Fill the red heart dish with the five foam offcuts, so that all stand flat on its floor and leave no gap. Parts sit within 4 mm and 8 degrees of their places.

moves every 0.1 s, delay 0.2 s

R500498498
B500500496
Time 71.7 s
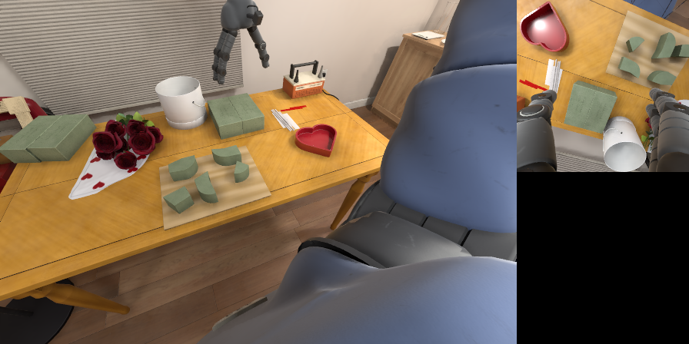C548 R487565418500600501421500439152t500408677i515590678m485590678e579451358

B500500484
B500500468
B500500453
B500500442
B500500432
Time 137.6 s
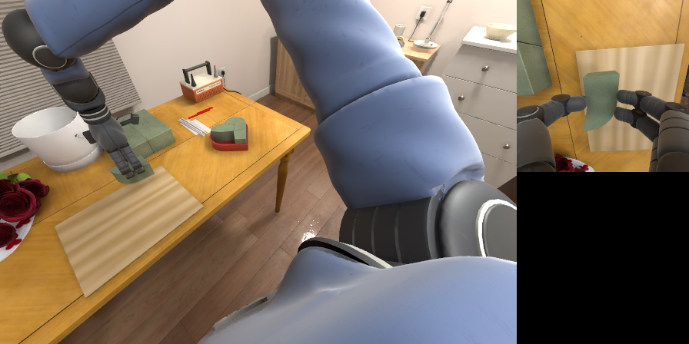C548 R399616358499600500564501423042t500464659i515529660m485529660e498488384

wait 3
R499499498
hold
hold
R500499499
R501499500e500499499
R504497502500501500500
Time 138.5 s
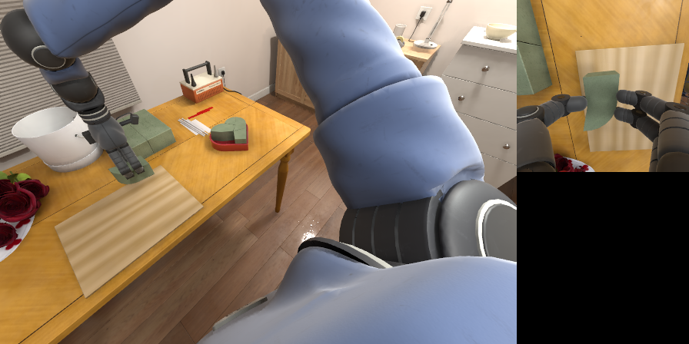C548 R399616358499600500564501423042t500464659i515529660m485529660e498488384

R509494506500503500500
R517492514500506500500
R526490522500508499500
R535490530500511499500e539499511
R541492536500513500500e546500512
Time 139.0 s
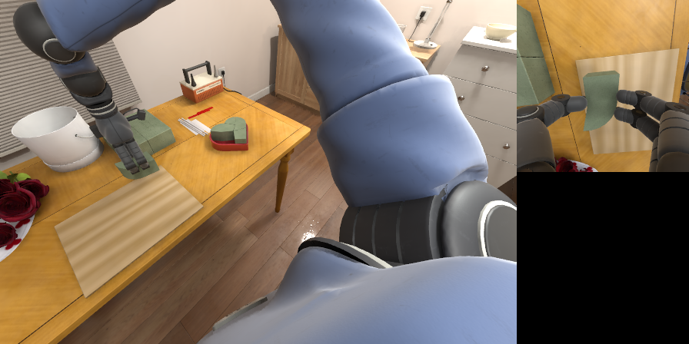C548 R403614361499600500561501421042t500464659i515529660m485529660e503487385

R545495539500513500500e549504513
R546497540500514499500e549507512
R546499540500514499500e547508510
R546498540500514499500e547508508
R546498540501514499500t500504498m500498500e545508506
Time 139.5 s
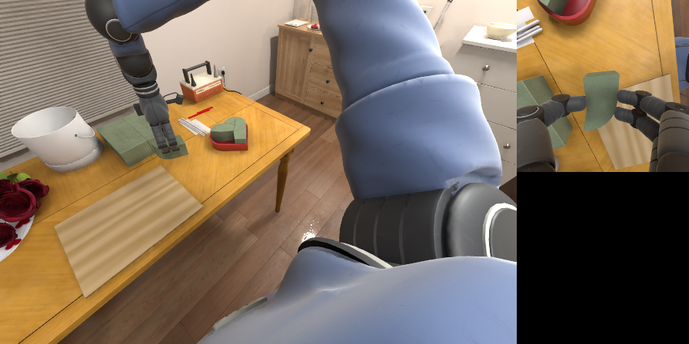C548 R427611383499600499539500408042t500464659i515529660m485529660e527487391

R546499540501515499500e543510505
R545501538500514498500e541511504
R541503536500513499500e536512503
R535507531501511499500e529512503
R529509525501509499500e522512503
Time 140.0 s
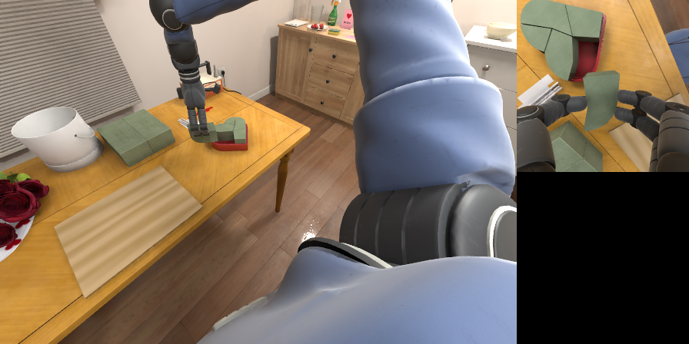C548 R448612402500600499516499401042t500465659i515529661m485529661e552491394

R519508516501506499500
R511505509501504499500
R505501503
hold
hold
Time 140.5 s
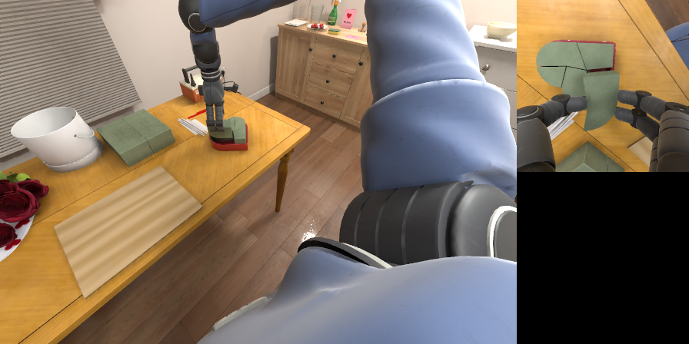C548 R462616414501600499501499400042t500465659i515530661m485529661e563496395

hold
R500501500499500501500
R500504500
R500507500499500501500
R499509499
R500510499
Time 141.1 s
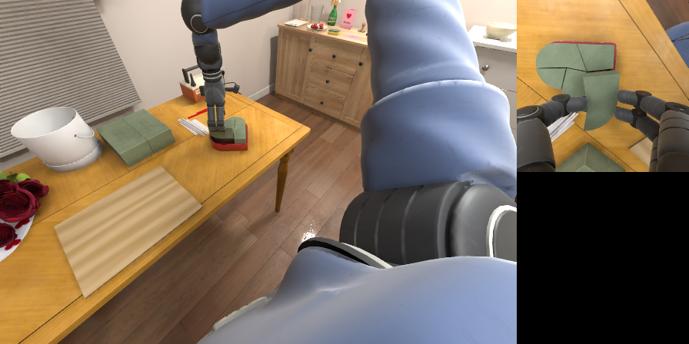C548 R462617415500600498501498400042t500465659i515530661m485529661e564497396

R501509500
R502506501
R502504501
R501504500
R500505499
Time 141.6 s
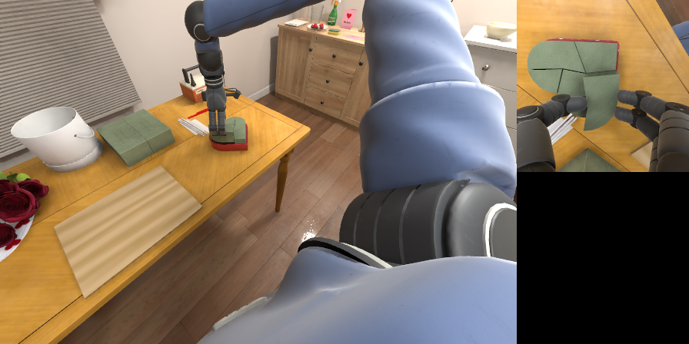C548 R463623415500600498502498400042t500465659i515530661m485529661e564500397

R500506498
R500508498e497504502
R500508498
R499507498
R499506498
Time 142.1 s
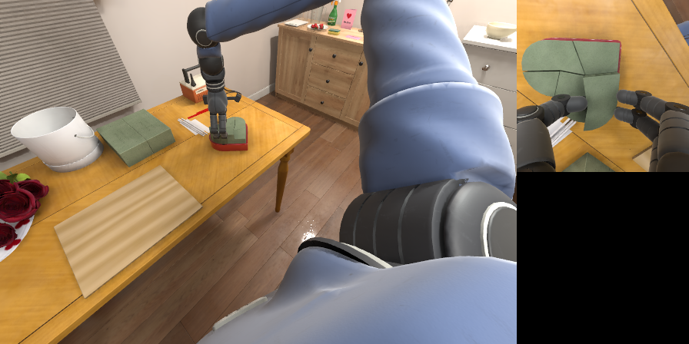C548 R463626416500600498501498400042t500465659i515530661m485529661e563502398

R499505499t500503499e501513505
Rt500501500i500499500m500499500e502512504
R500500499t500499501i500501500m500501500
Rt500498503i500503500m500503500
Rt500497505i500504500m500504500
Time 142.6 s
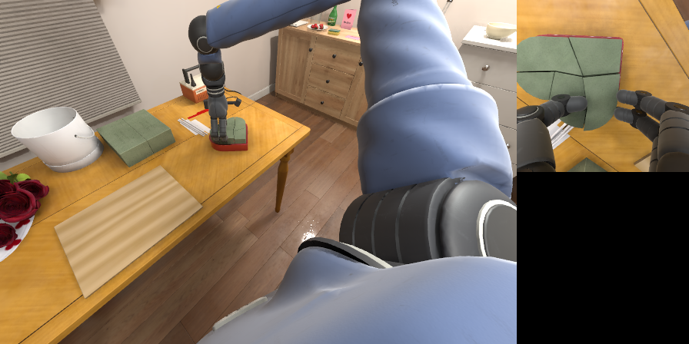C548 R463630416500600498501498400042t500465659i515529661m485529661e563505399

hold
Rt500496504
hold
Rt500496502
Rt500495502
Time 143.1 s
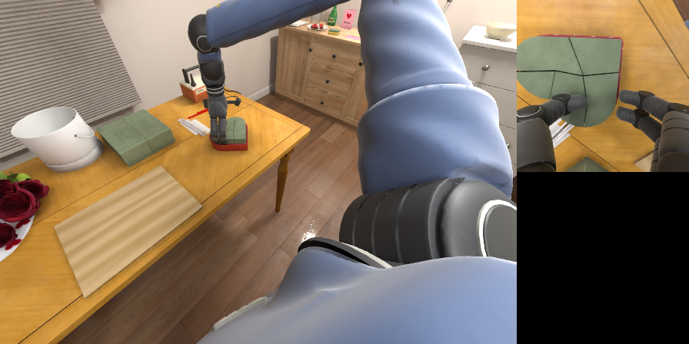C548 R463629416499600499501499400047t500464662i515533661m485533661e563505399

Rt500496500
Rt500496499
Rt500497498
Rt500496499
hold
Rt500497500
hold
Rt500499500
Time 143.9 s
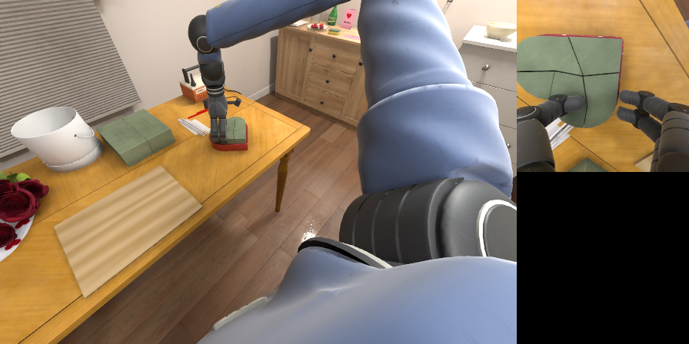C548 R463630416500600498502498400051t500459660i515533661m485533661e563505399

hold
hold
hold
Rt500501500
hold
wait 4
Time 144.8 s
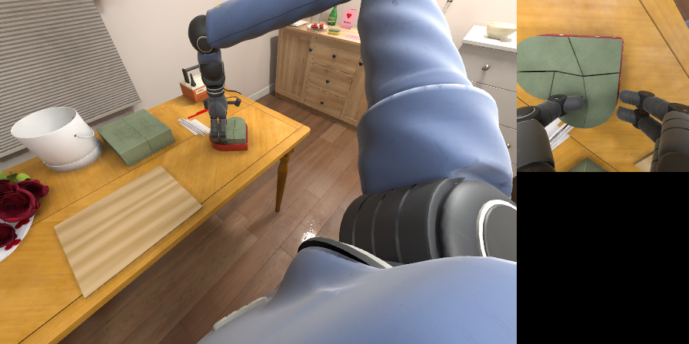C548 R463630416500600498502498400051t500460659i515533661m485533661e563505399

hold
hold
hold
hold
Rt500501500
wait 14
Rt500499500
hold
hold
